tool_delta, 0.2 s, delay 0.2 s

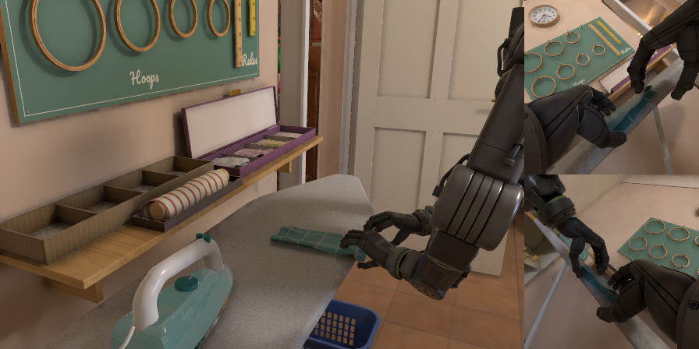R 270 486 982, -75 64 -15, -61 -76 -21, 40, tips 12 13 104, 17 66 105, 4 65 105, -10 66 102, -23 68 92. L 210 482 922, -47 64 60, 40 77 -50, 40, tips 12 -13 104, 18 -65 105, 3 -66 105, -11 -66 102, -23 -68 92. Base. Camera 1366, 0 30 95, 100 0 0

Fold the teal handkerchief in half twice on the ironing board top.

R500500500500500500501t500500500m500500500r500500500l500500500 L501490491500500500501t500500500i500500500r500500500l500500500
